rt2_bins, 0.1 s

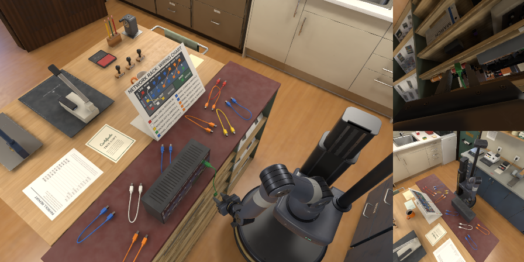R 242 -367 681, -28 -72 -63, 92 -38 4, 34. Base. Camera 738 -172 2005, -48 -32 -82, -57 82 0

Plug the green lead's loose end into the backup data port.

0 127 126 127 128 128 128 175 128 128 128
